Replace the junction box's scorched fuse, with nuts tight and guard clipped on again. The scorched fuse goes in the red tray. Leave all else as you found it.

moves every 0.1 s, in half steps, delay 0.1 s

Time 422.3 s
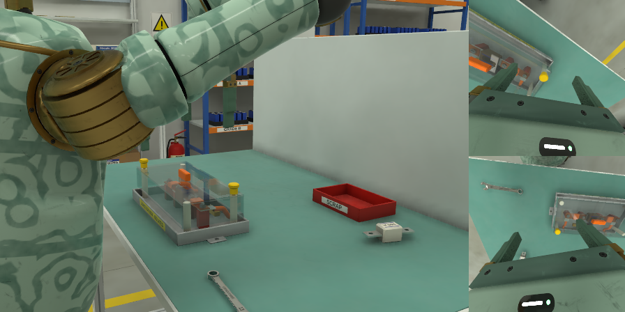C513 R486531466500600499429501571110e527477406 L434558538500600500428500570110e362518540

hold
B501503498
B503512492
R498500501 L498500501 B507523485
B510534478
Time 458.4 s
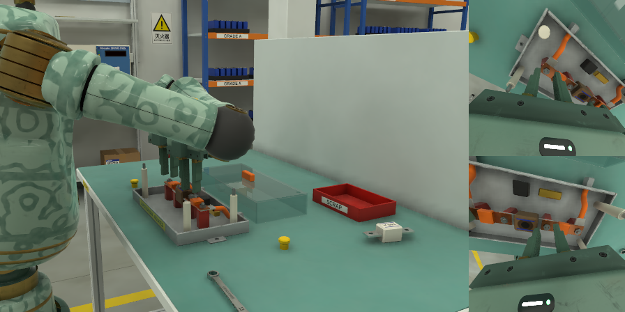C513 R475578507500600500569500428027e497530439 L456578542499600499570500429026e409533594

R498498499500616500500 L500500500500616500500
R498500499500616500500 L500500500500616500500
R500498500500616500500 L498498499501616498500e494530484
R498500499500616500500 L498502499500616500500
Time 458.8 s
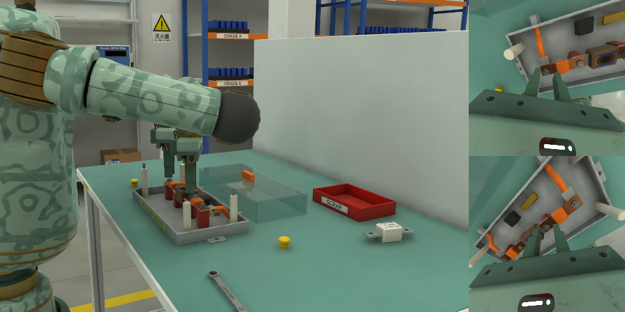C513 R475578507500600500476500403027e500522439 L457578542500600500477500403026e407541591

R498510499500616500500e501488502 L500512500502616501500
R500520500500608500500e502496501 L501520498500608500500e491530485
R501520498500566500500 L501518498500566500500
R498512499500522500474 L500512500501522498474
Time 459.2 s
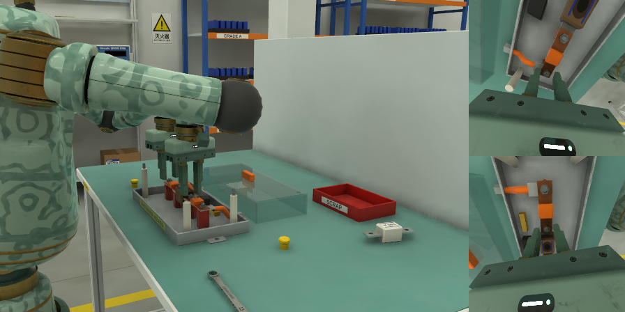C513 R474580507501600500416501446027e500520440 L457580541499600500416499445026e406546588

L498506499
hold
hold
R498502499500490500500 L498500499500492500500
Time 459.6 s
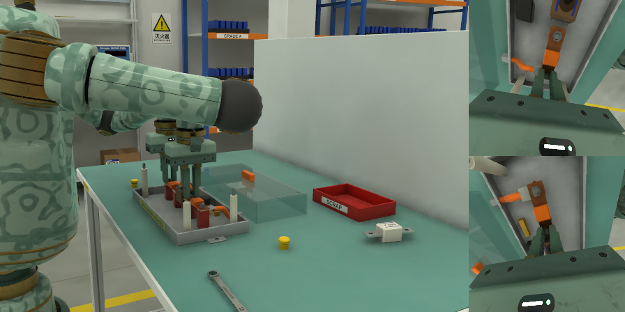C513 R474582507501600500411501455012e500520440 L457582541500600500411500454012e405548588

R498502499500450500500 L500500500500450500500
R498500499500406500500 L500500500500406500500
R498500499500386500500 L498500499500388500500e504474516
R498500499500382500500 L498500499500384500500
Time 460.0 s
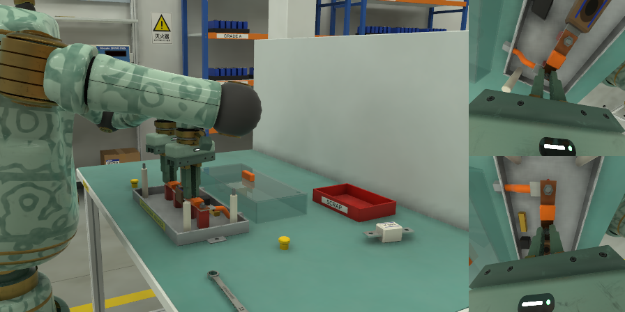C513 R474582507501600500433501426012e500522439 L457582542500600500435500424012e406545590

R499500498500382500500e493532496 L498500499500384500500
R499500498499382502500 L498500499500384500500
R499500498499380502500 L496500499499384502500e504478509
R499500498500380500500 L497500497500384500500
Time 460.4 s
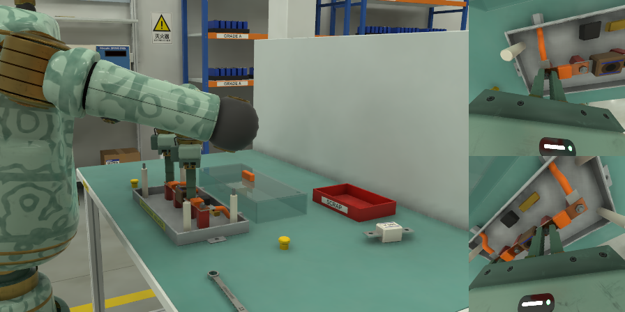C513 R475582507500600501527501404012e498529438 L457582542500600500529500404012e407537593

R499500498500382500500 L497500497500384500500
R498500499500382500500e488532499 L497500495498384499500
R498500499500382500500 L497500495498384499500
R499500498500382500500 L497500495498384499500e505482505
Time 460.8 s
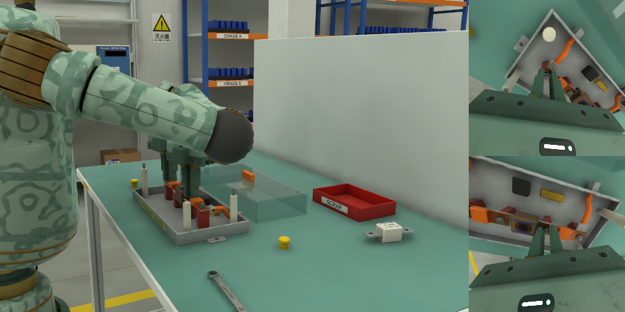C513 R475582507499600500587501451012e496534438 L456582542500600500588500453012e408533595

R499500498500382500500 L499500496498384499500
R499500498500390500500 L500500494498392501500
R499500498500432500500e489522501 L502500494498434499500
L502500494498478499500
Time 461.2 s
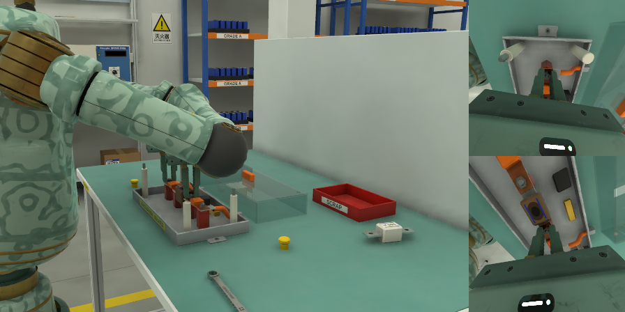C513 R475582507500600500593500536012e494539438 L456581541500600500593500537012e409528596

R499500498500496500500
hold
R499500498499498502514 L502500494498502499514
R499500498499500502505 L502500494500502500505
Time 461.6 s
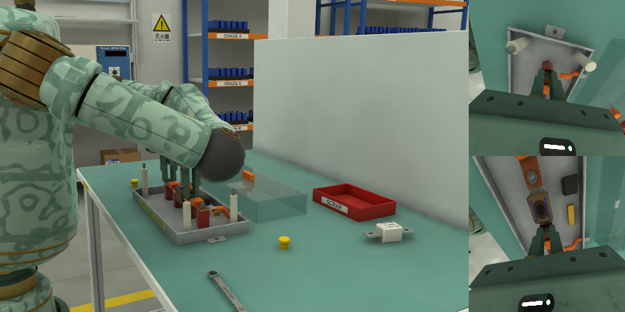C513 R474581507500600500589500545012e493541438 L456581541500600500588500547012e410527596

R501500498
hold
R500496500501508498500 L500496500498508499500
R501486498501550498500 L500486500498550499500
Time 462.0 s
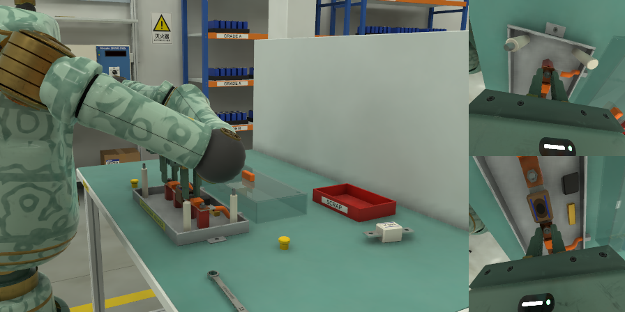C513 R474582507499600500590501544017e493540438 L456582541500600500589500545017e410527596

R501476498500594500509 L498476499500594500509e499508498
R498480499500612500500 L498480499500612500500e497516495
R498488499500616500500 L499490498500616500500e498520493
R500494500500616500500 L500496500500616500500e496524491
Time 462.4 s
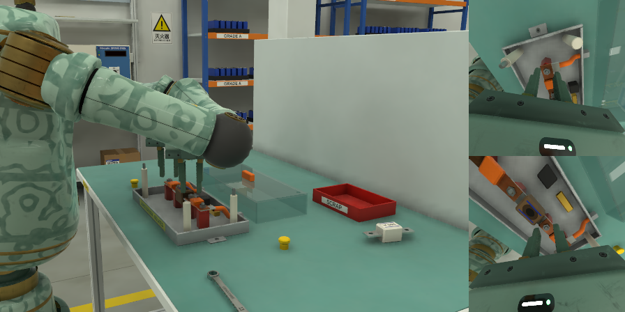C513 R475578507500600500597500476026e497531439 L456578541500600500597500477026e409530595

R500498500500616500500 L500498500500616500500
R498500499500616500500 L500500500501616498500
R498500499500616500500e508476500 L500500500501616498500e495532488
R498500499500616500500 L500500500500616500500
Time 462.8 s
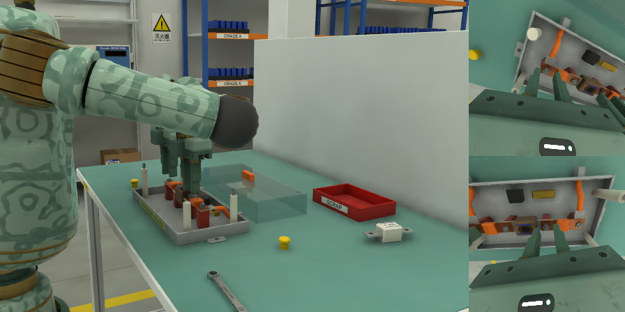C513 R475578507500600501542500409026e499524439 L456577542500600500543500410026e408536593

R500500500500616500500 L498500499500616500500
R500498500500616500500 L498500499500616500500e493532486
R498500499500616500500 L498502499500616500500
R498510499500616500500e501486502 L498510501501616498500e493526488
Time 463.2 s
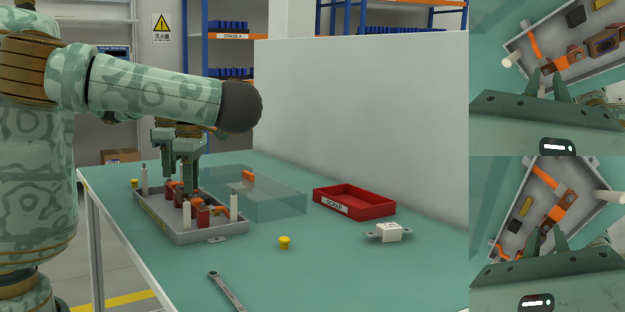C513 R475578507501600500465501406026e500519439 L457578542499600500467499406026e407541591

R500518500500608500500 L498518499501608498500
R500518500500566500500 L500518500502566501500
R500510500500522500474 L500514500502522501474
R498504499 L498506499500504500500
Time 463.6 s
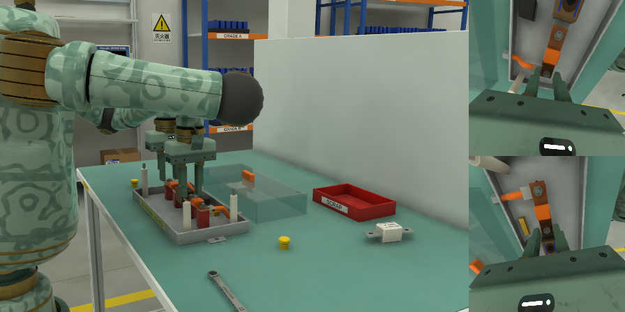C513 R474581507501600500411501454026e500517440 L457581542500600500412500452026e406547588

R498502499
hold
hold
hold
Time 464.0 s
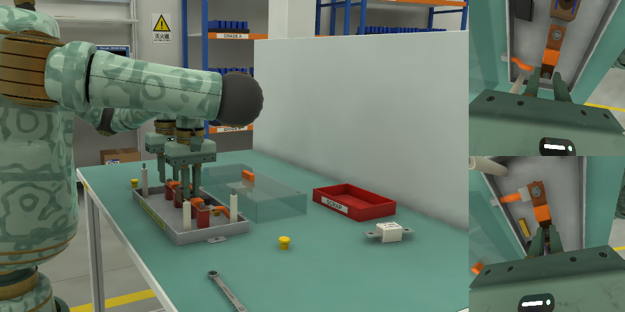C513 R474582507501600500411501455012e500517440 L457582542500600500411500454026e405548588

hold
hold
R498502499500492500500 L498500499500492500500
R498502499500450500500 L498500499500450500500
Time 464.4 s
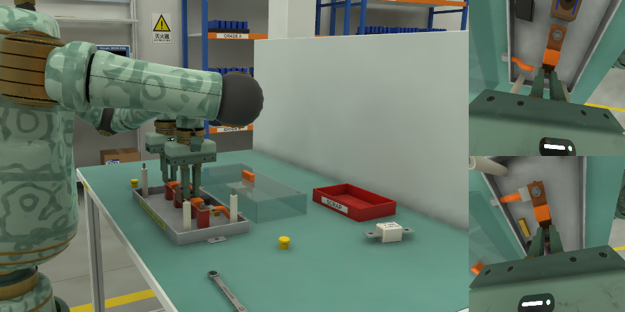C513 R474582507501600500411501454012e500517440 L457582542500600501412500453012e405548588

R498502499500404500500 L498498499500406500500
R498502499500386500500 L498498499500386500500e505474514
R498502499499382502500 L498498499500382500500
R498500499499382502500 L498498499500384500500
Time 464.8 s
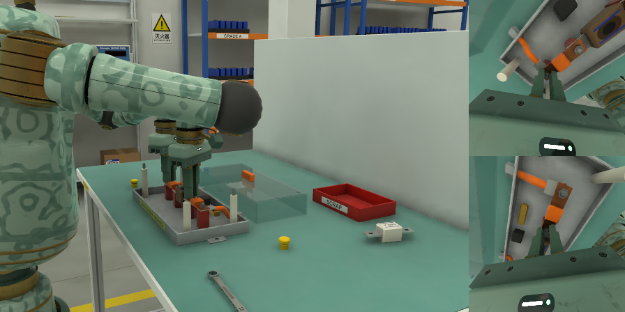C513 R475582507501600500472501404012e500522439 L457582542500600500474500403012e406542591

R498500499500382500500e493534496 L498498499500384500500e507474512
R498500499500382500500 L498498499500384500500
R498500499500382500500 L498498499500384500500
R498500499500382500500 L498498499500384500500
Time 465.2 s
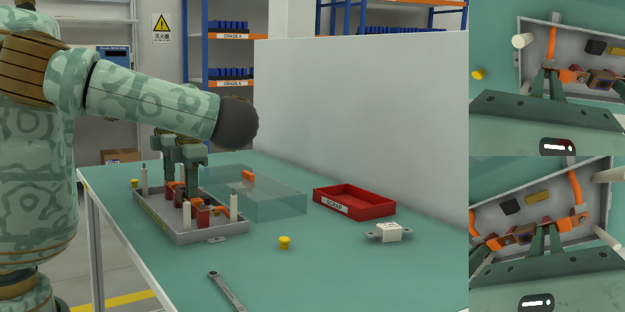C513 R475581507500600500548500412013e499527439 L456582542500600500550500413012e407538593

R499500498499384502500 L499498498500384500500e504478507
R499500498499384502500 L499498498500384500500
R499500498500384500500e488532497 L499498498500384500500
R499500498500384500500 L499498498500384500500
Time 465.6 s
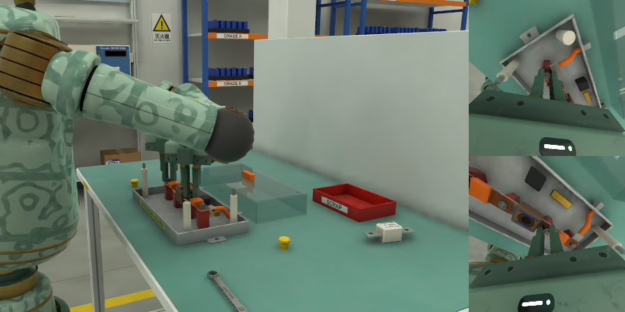C513 R475581507499600500599501484013e497532439 L456581541500600500599500485012e408532595

R499500498500392500500 L499498498500392500500
R499500498500434500500 L499498498500434500500
R499500498500478500500 L501498498500478500500
hold
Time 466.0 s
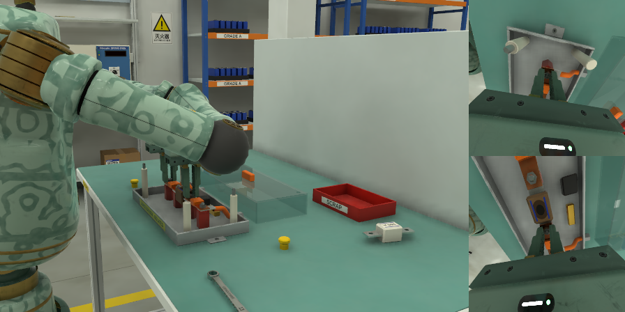C513 R474581507500600500589500545013e495537438 L456581541500600500589500546012e410527596

hold
R499500498499500502515 L501498498498500499514
R499500496499500502505 L501498498498500499505
R499500498500502500500
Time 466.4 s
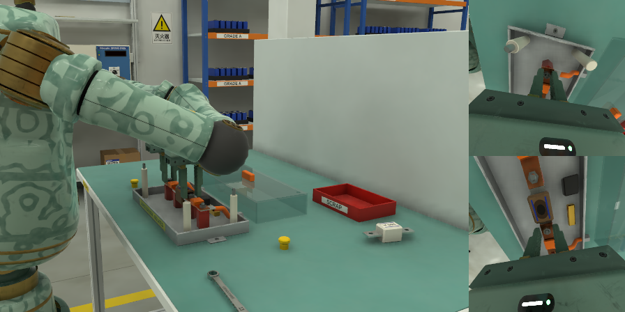C513 R474582507499600500589501546028e495537438 L456581541500600500588500547026e410527596

hold
R500498500500508500500 L498498501500508500500
R500486500500550500500 L498488499500550500500e499508498
R500478500500594500509 L500478500502594501509e501512496
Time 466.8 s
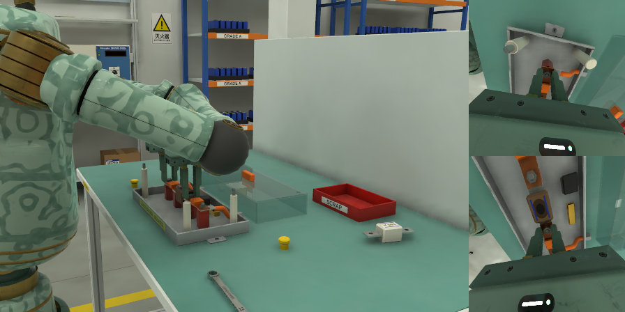C513 R474581507499600500592501538018e495537438 L456581541500600500592500539017e410527596

R500480500500614500500 L500480500500614500500e500514494
R500488500500616500500 L501488498500616500500e498518493
R500494500500616500500 L499496498500616500500e498524493
R498498499500616500500 L498500499500616500500
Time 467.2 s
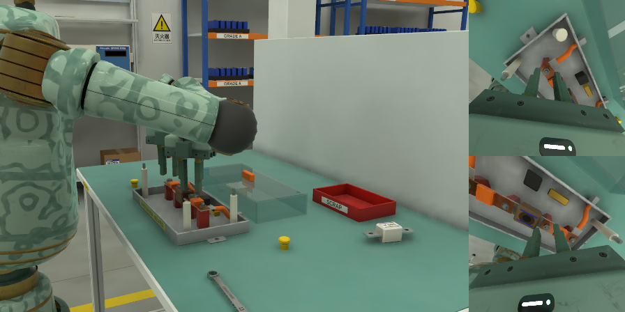C513 R475578507499600501589501455027e498528439 L456577541500600500590500456026e409530595

R498500499500616500500 L500500500500616500500
R500498500500616500500e505476503 L498498499500616500500e495528488
R500498500500616500500 L498498499501616498500
R498500499500616500500 L498500499501616498500
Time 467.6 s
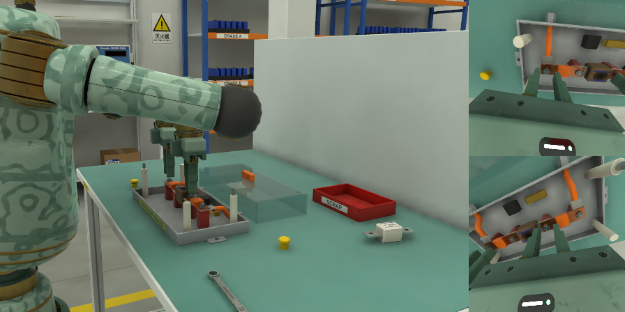C513 R475578507500600501520501402027e500522439 L456577542499600500522500402026e408536593

R498500499500616500500 L498500499500616500500e496532482
R499500498500616500500 L501502498500616500500
R500508500500616500500 L500512500500616500500e493528486
R499516502500608500500 L498520499500608500500
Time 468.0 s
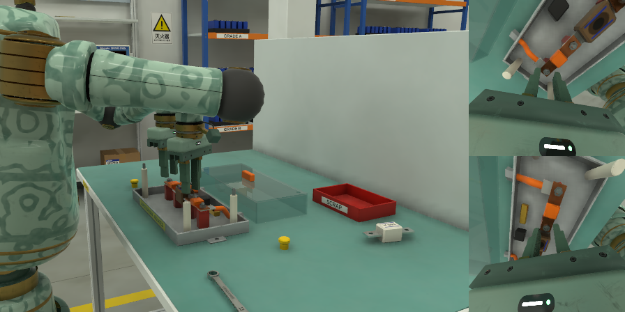C513 R474578507501600501436501423027e501516440 L457578542500600500437500422026e407543590

R499516502500566500500 L500516500500566500500
R498510499500522500474 L500510500502522501474
R499506498 L500504500
hold
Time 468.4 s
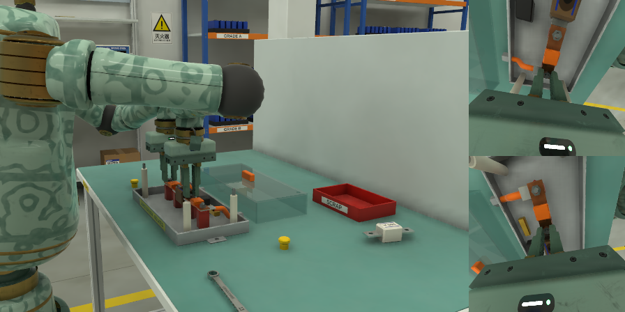C513 R474581507501600500411501455012e501514441 L457581542499600501411500454012e406548588

hold
R498502499499492502500 L500502500500492500500
R498502499499450502500 L500502500501450498500
R499502498500404500500 L500502500501406498500
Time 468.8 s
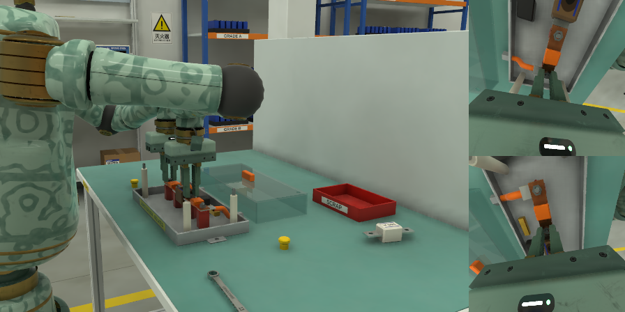C513 R474581507501600500414501448012e501514441 L457581542499600501415500447012e406548588

R499502498500386500500e496534493 L498500499500386500500e502476515
R501502498500382500500 L498500499500382500500
R501502498500382500500 L499500498500384500500
R501502498500382500500 L499500498500384500500
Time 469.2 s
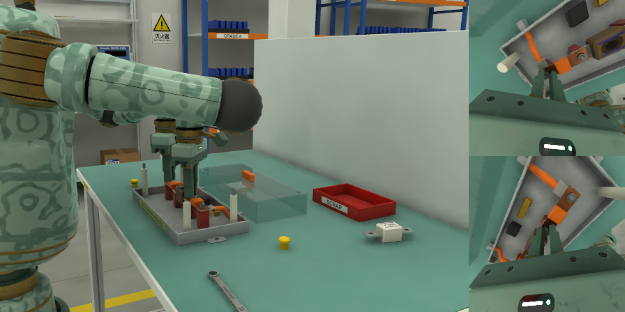C513 R474581507501600501483501401012e500520440 L457581542500600500485500401012e407542591

R500504500500382500500 L499500498500384500500e506476510
R500504500500382500500 L499500498500384500500
R500504500500382500500 L499500498500384500500
R500504500499382502500e490534497 L499500496498384499500e506478508
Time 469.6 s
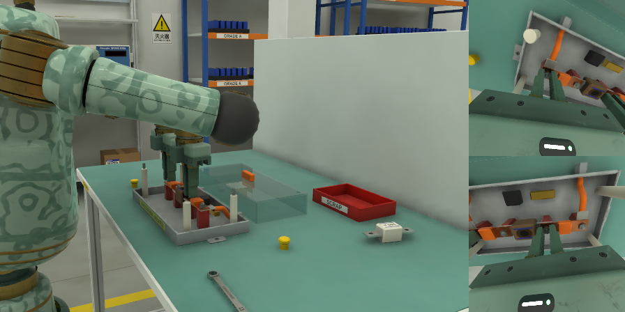C513 R475581507500600501566500425012e499525439 L456581542500600500568500427012e408536594

R500504500499380502500 L499500496498384499500
R498504501500380500500 L499500496498384499500
R498504501502382501500 L499500496498384499500e505480505
R498504499501390502500 L499500496498392499500
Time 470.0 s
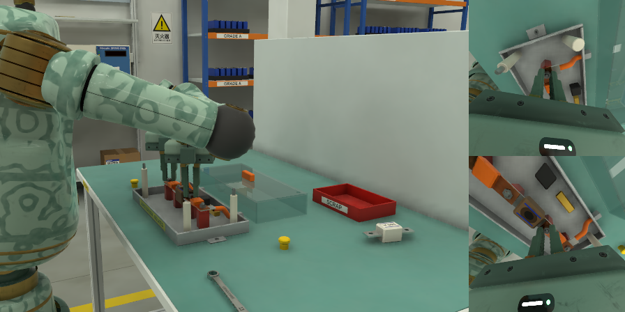C513 R475581507500600499600500505012e497531439 L456581541501600501600499507012e409530596

R498504499499432502500 L499500496498434499500
R498504499500476500500 L499500496498478499500
hold
hold
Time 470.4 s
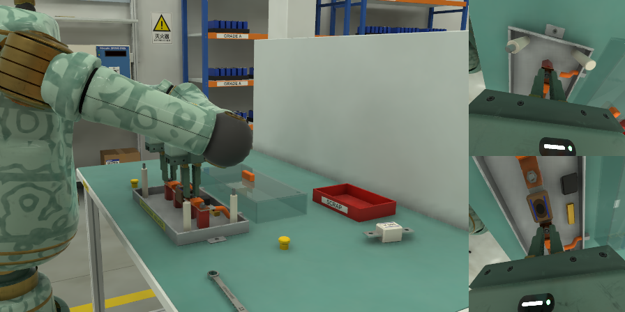C513 R475581507500600499590500545012e496534439 L456581541501600500588499547012e410527596

R498504499499498502514 L501500496500502500514
R498504499499498502505 L501500496500502500505
hold
hold
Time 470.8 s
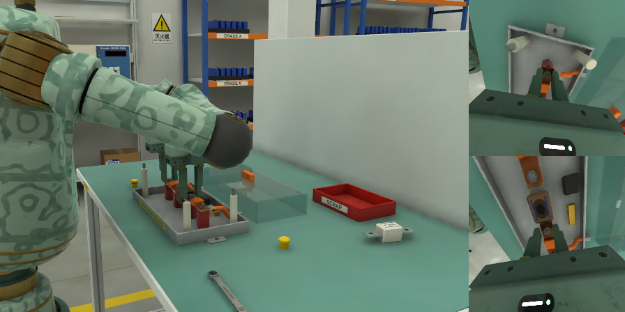C513 R474582507499600499589501545018e496534439 L456581541500600501589499547017e410527596

R498496499502508499500 L498496499498508499500
R500486500501550498500e504486499 L498486499500550500500
R500476500500594500509 L498478499500594500509
R500480500500612500500 L500480500500614500500e497516495
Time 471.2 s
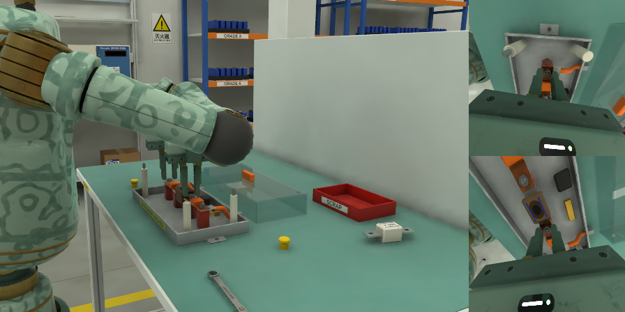C513 R474580507499600500598501520019e496533438 L456579541501600500598499521018e410527596

R500490500500616500500 L498490499499616502500e498526493
R500494500500616500500 L498496499500616500500e498526491
R498498499500616500500 L500498500500616500500
R498498499500616500500 L500500500500616500500
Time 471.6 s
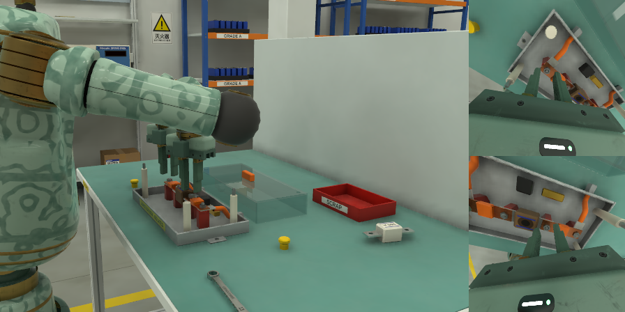C513 R475578507500600500577501436026e499525439 L456577542500600499578500437026e409532595

R498498499500616500500 L500500500501616498500e495532486
R501498498500616500500 L498500499501616498500
R501500498500616500500 L498500499500616500500
R498500499500616500500 L499500498500616500500e496532482
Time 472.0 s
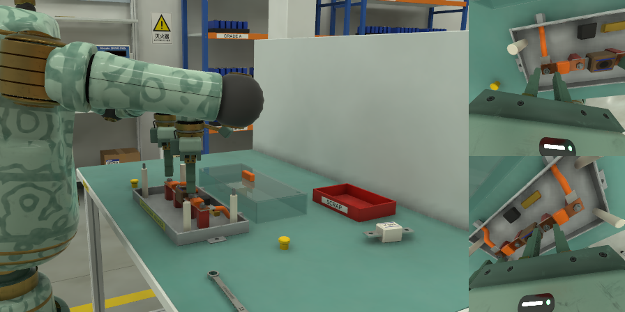C513 R475578507500600501498501400026e501518440 L456577542500600500499500400026e408538593

R498502499500616500500 L501502498500616500500
R500510500500616500500e501486504 L500512500500616500500e493526486
R500518500500608500500e499496504 L498520499501608498500e489530485
R498518499500566500500 L498516499501566498500e489528487
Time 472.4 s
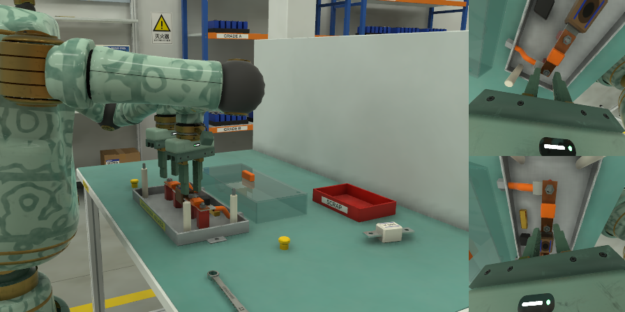C513 R474580507501600500416501446026e501512441 L457579542500600500416500445026e406546588

R498512499500522500474 L498510501502522501474
L499506502
L500502500
hold
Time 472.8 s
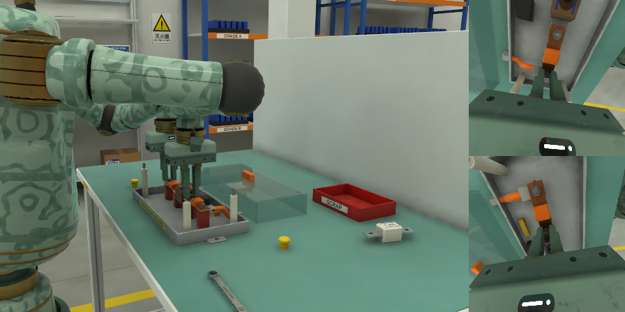C513 R474582507501600500411501455013e501513441 L457581542500600501411500454012e405548588

R499500498500494500500 L499502498500492500500
R498500499500464500500 L499502498500452500500
R498500499500432500500 L499502498498410499500
R498498499500418500500 L499502498498392499500e503480513
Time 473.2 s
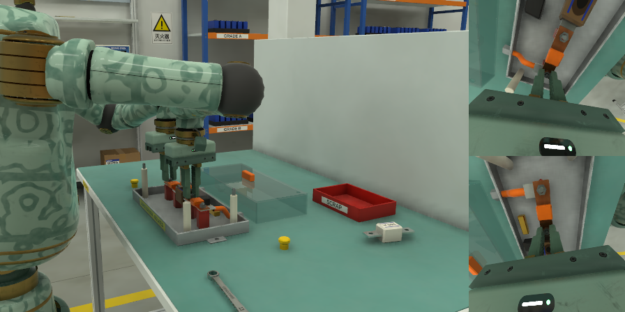C513 R474582507501600500426501433013e501514441 L457581542500600500433500426012e406545590

R498498499500416500500 L499502498500388500500
R498498499500414500500 L499502498500388500500
R498498499500414500500 L499502498500388500500e504478509
R498498499499416502500 L499502498500388500500
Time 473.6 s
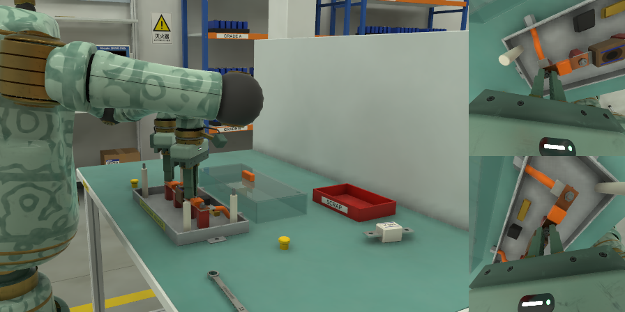C513 R474582507501600501474501404013e500517440 L456581542500600500501500400012e407540592

R498500499499416502500 L499502498500388500500
R498498499500416500500 L499502498500388500500e504478509
R498498499500416500500 L499502498500388500500
R498498499500414500500 L499502498500388500500
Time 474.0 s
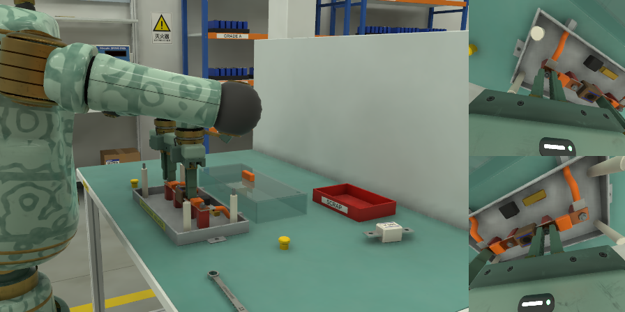C513 R475582507500600501536501407013e500521440 L456581542500600500576500435012e408535594

R498500499500414500500 L499502498498388499500e504482507
R498498499500416500500 L501502498498388499500
R498498499500416500500e493524496 L501502498500388500500
R498498499499416502500 L501500498500388500500
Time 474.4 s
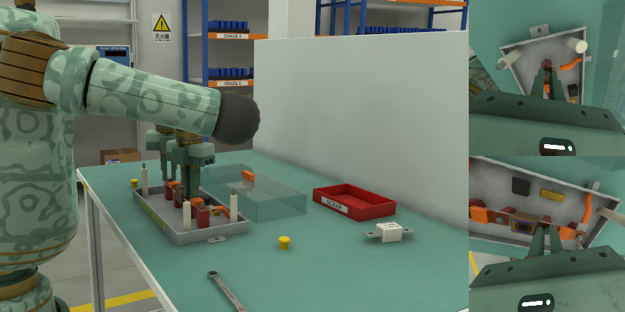C513 R475582507500600500586500448013e499525439 L456581541500600500599500515012e409530596

R500498500499416502500 L501500498500388500500e503482505
R498498499500416500500 L501500498500388500500
R498496499500416500500 L501500498501388498500
R500496500500418500500 L499498498501388498500
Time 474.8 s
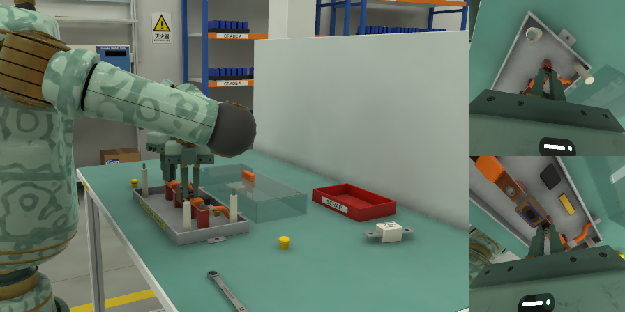C513 R474581507500600500599500510013e498530439 L456581541500600500554500584012e410525597

R500498500499424502500 L499498498498396499500e503482503
R500496500500452500500 L499496498498436499500
R498494499 L499490498500478500500
R499486498500498500500 L499484498
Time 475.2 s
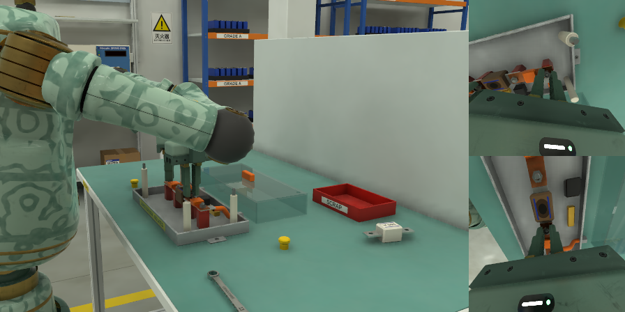C513 R474580507499600499585501553013e497532439 L457580540501600501495499600012e411520597

R501482498 L499480498
R500478500 L501478498
R498476499 L500478500
R498486499 L498486499
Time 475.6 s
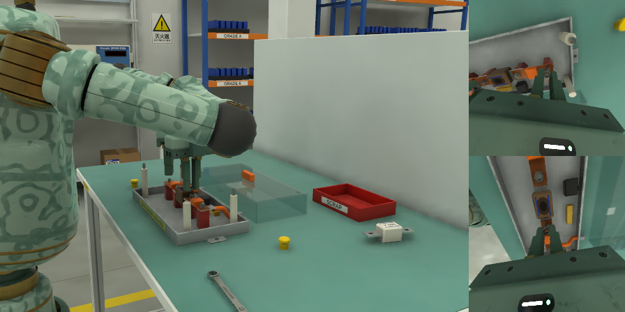C513 R474576507499600499585501553013e498528439 L457575540500600500495500600012e412517598

L498494499
hold
R500498500
R500494500 L500496500
R501472498 L499474502500502500500
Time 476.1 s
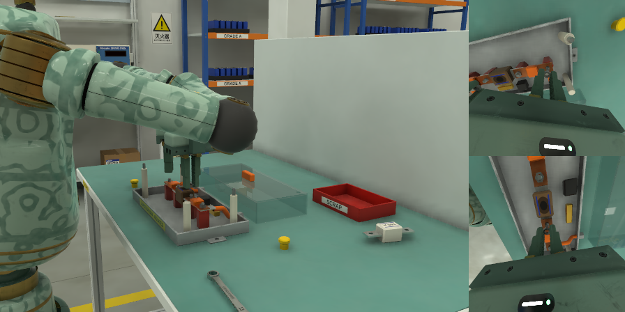C513 R474575507499600499585501553013e498528439 L457575540500600501495500600012e412516598

R503452490500506500500 L498454506500508500500
R512454470500532500500 L496456522500534500500
R521468450500558500500 L496470540500562500500e468504519
R532484434500578500500 L494484554499580502500e459520522
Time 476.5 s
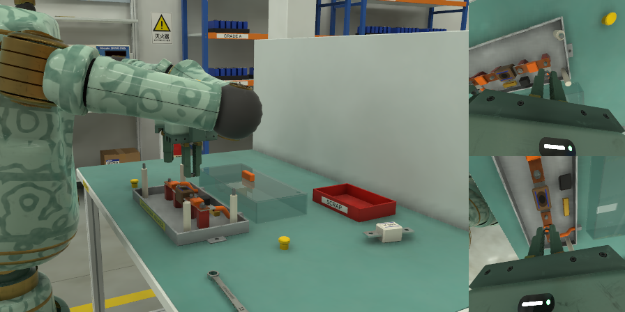C513 R477567503499600500593501538013e501519433 L456566544501600500514500599012e408513601

R538494425500592500500 L490496562500590500500e456526519
R542498420499596502500 L492500564500594500500e454528519
R543500420499596502500 L492500564502594501500
R543500420498596499500 L492502564502594499500
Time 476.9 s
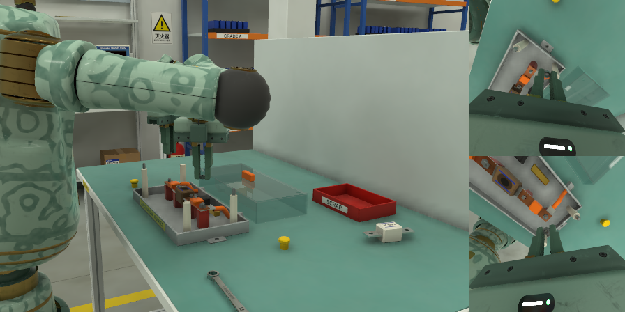C513 R484565488499600501598501478013e502514418 L454565556500600499568501574012e400517604

R543498422498596499500 L492502564501596498500
R542502420500596500500 L492504564500596500500
R539510421500592500500 L492512562502590501500
R530530440498570499500 L496532548502570499500
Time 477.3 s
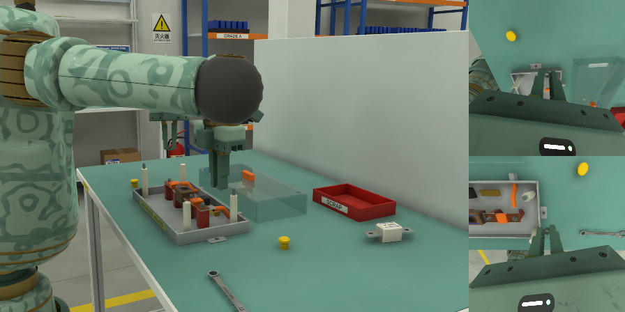C513 R494566470500600502557502418013e497510398 L452566571500600499600500509012e391522607

R518550463498544499500 L500550531501548498500e480548491
R511560482500524500500 L502560517500526500500
R506562493 L500562506
R501560496 L501560498502502499500
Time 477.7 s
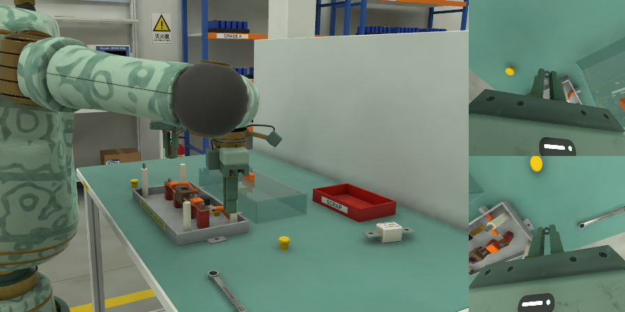C513 R498576461500600501521501402013e493513389 L452576579499600499596500471012e386531605

R498560499 L501560496
R498558499 L501558498
R498552499 L499550502
R498536499 L498534501
